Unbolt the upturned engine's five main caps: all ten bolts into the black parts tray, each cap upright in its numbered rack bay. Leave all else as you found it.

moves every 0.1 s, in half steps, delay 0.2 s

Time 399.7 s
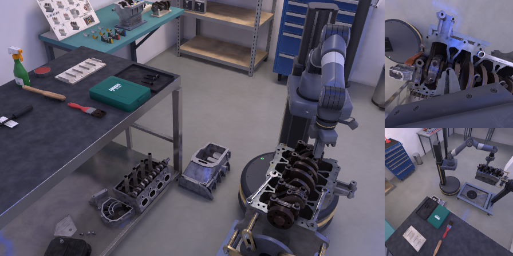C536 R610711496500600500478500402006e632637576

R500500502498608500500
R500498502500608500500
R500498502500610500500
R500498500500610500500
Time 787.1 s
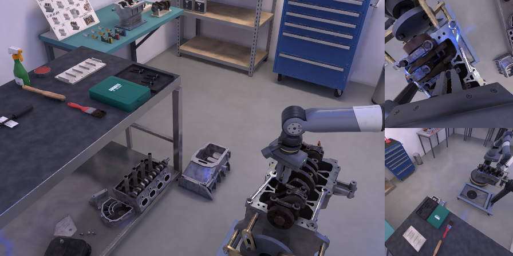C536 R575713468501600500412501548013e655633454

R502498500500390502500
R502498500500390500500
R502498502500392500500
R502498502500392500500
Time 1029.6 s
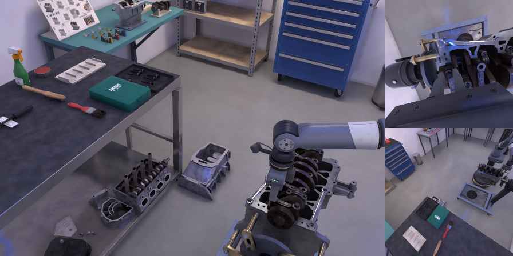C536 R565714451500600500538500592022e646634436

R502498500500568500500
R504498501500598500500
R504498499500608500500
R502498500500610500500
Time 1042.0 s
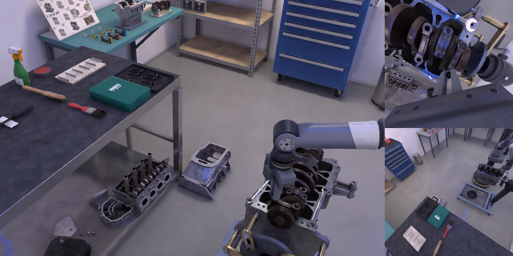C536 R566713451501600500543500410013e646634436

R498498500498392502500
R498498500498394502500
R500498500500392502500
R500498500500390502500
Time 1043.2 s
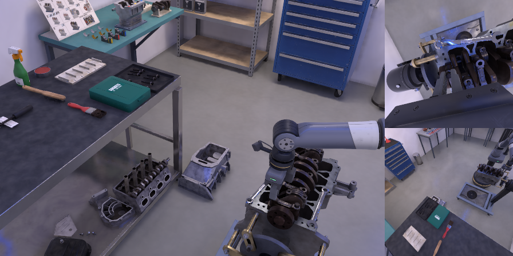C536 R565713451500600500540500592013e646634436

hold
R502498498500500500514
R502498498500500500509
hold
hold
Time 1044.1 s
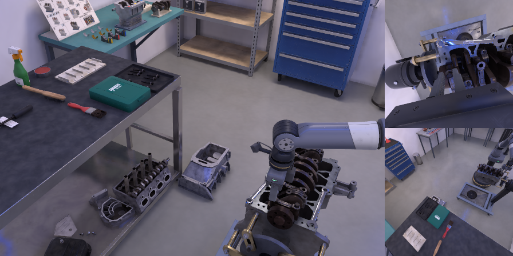C536 R565713450500600500551500586022e646634436

R502498500500608500500
R504498501500608500500
R504498501500608500500
R504496501500608500500
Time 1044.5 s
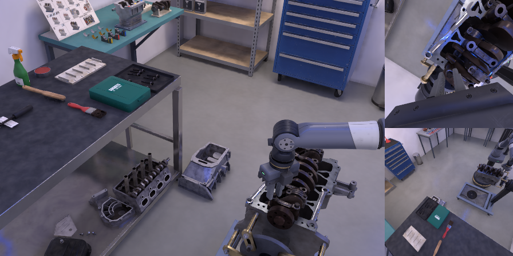C536 R565713450500600500599500514022e646634436

R502496502500608500500
R502498502500608500500
R504498501500608500500
R504498501500608502500
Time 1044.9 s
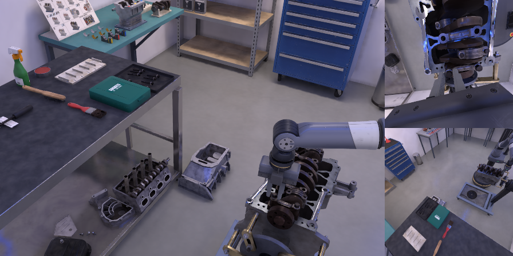C536 R565713451500600500585500447022e646634436

R502498500500608502500
R504500499500608500500
R504498499500608500500
R502498500500608500500
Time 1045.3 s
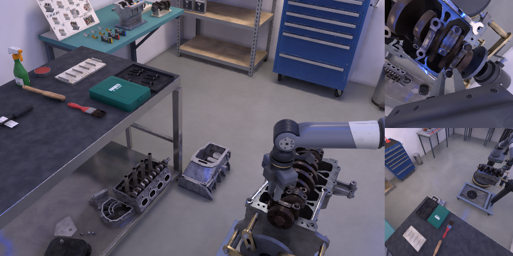C536 R565713450500600500510500401022e646634436

R502498502500608500500
R502498500500606500500
R502498500500608502500
R502498500500610502500
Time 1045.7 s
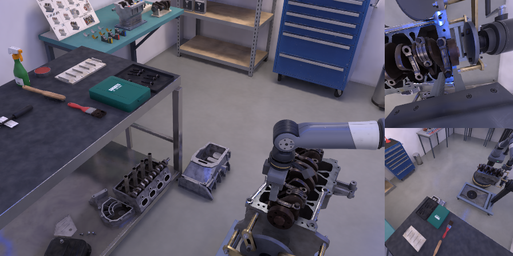C536 R565713450500600500444500417022e646634436

R504498503500608500500
R504496503500608500500
R502498500500608500500
R502498500500608502500
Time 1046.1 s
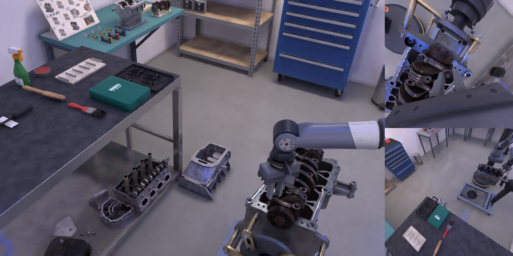C536 R565713451500600500400500493022e646634436

R504498499500606502500
R504498501500608500500
R502498500500584500500
R502498500500540500500
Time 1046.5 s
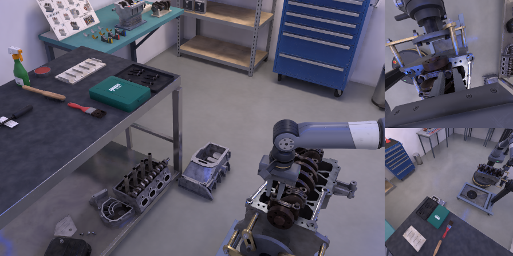C536 R565713450500600500427500568022e646634436

hold
hold
R502498500500500502478
hold
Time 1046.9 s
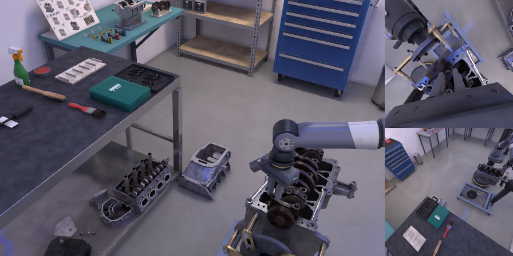C536 R565713450500600500440500580022e646634436

R504498501500500500500
hold
hold
hold
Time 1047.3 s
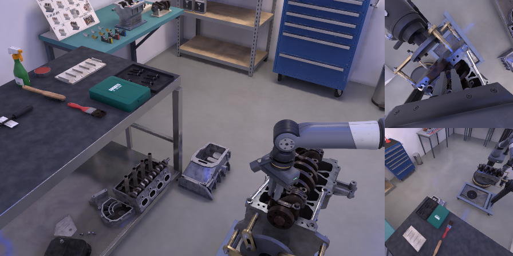C536 R565713450500600500440500580013e646634436

R504498503500456500500
R504498503500410500500
R502498502500392500500
R502498502500392500500
R502498502500392500500
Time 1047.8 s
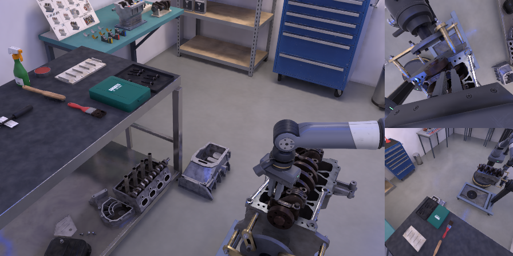C536 R565713450500600500412500548013e646634436

R502498502500390500500
R500498502500392500500
R500498502500392500500
R500498502500392502500
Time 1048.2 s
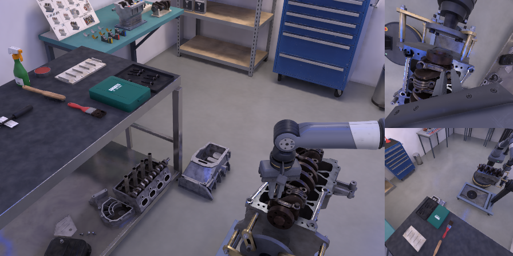C536 R566713450500600500405500470013e646634436

R497498504500390502500
R498498502500392500500
R498498502500392502500
R498498502500390502500
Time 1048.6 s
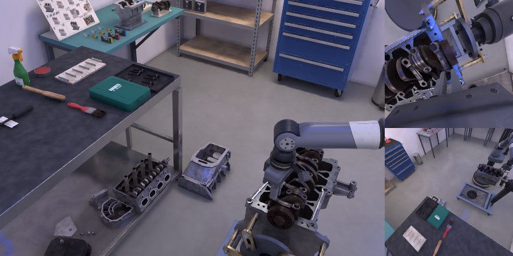C536 R566713450501600500455500411013e646634436

R498498502500390502500
R498498500500392502500
R498498500500392502500
R498498500500392502500
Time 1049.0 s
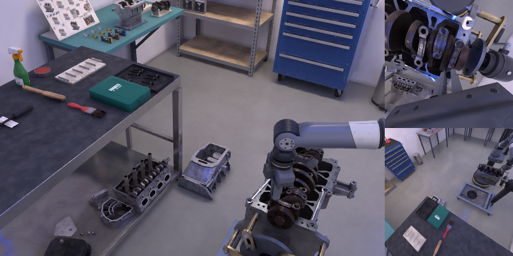C536 R566713451501600500543500410013e646634436

R498498500500392502500
R498498498498392502500
R498498498498390500500
R498498498500392500500
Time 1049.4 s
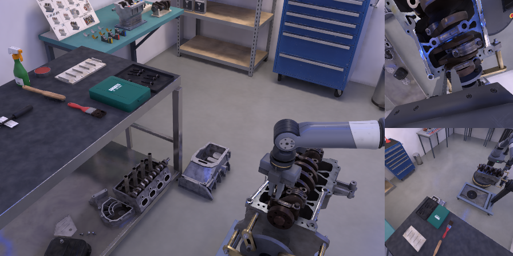C536 R566713451500600501591500459013e647633436

R498498498500390502500
R500498498500390502500
R500498498500390500500
R500498498498392500500
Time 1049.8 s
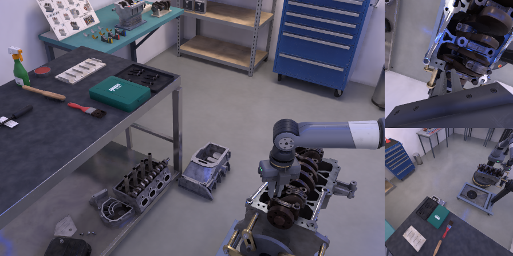C536 R566713451500600500593500537013e646634436

R502498498498400500500
R502498498500438502500
R502498498500476502500
hold
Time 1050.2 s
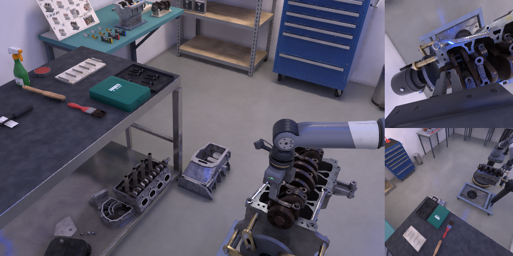C536 R565713451500600500543500590013e646634436

hold
R502498498500500500515
R502498498500500500509
hold
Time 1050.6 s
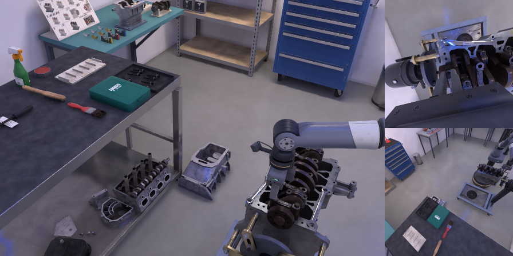C536 R565713451500600500539500592017e646634436

R504498503
R504498503500508500500
R504498501500546500500
R502498500500586500500
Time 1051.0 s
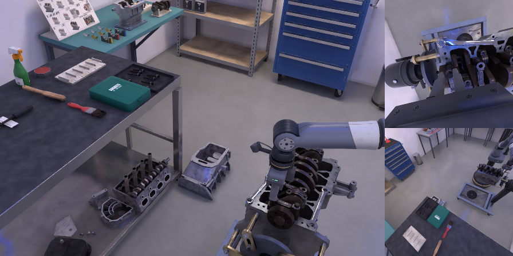C536 R565713450500600501539500592022e646634436

R502498500500604502500
R504498501500608502500
R504498501500606500500
R504498501500608500500
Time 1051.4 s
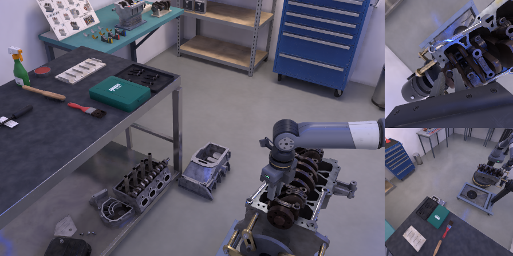C536 R565713450500600500586500552022e647633436

R502498500500606500500
R502498500500606500500
R502498500500608500500
R504498501500608502500
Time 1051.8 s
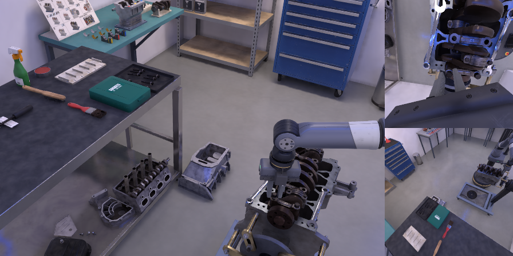C536 R565713450500600500597500475022e646634436

R504498501500608502500
R504498503500608500500
R502498500500606500500
R502500500500606500500
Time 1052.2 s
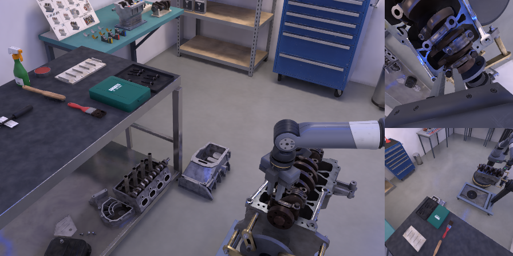C536 R565713450500600500539500408022e646634436

R502498500500608500500
R502498500500608502500
R504498501500608502500
R504498501500608500500
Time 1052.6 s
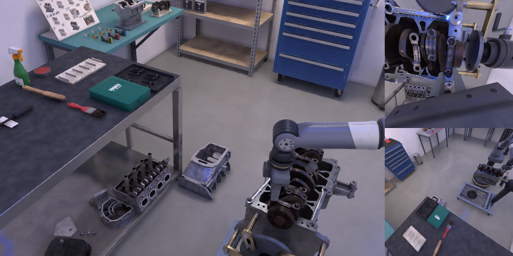C536 R565713450500600501471501404022e646634436

R502498500500608500500
R502498500500606502500
R504498501500608502500
R504498503500608500500
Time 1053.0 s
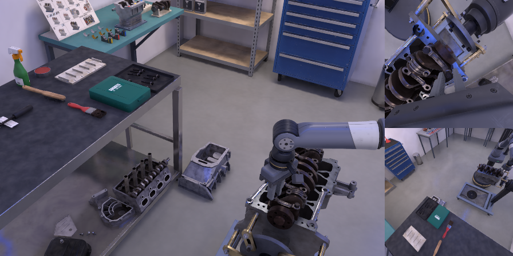C536 R565713450500600500411501455022e646634436

R502498500500608500500
R502498500500608502500
R504498501500608502500
R504498501500600500500
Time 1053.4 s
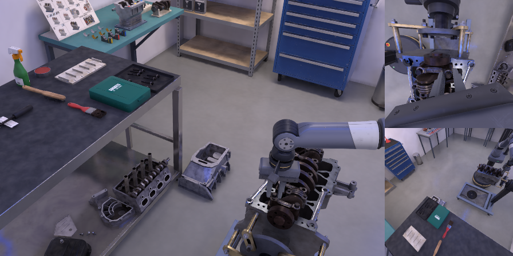C536 R565713450500600500406500534022e646634436

R502498500500562500500
R502498500500524500500
hold
R502498500500500500478
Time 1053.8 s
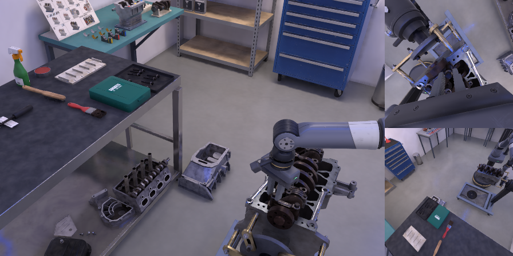C536 R565713450500600500440500580022e646634436

hold
hold
R502498502500498502500
hold
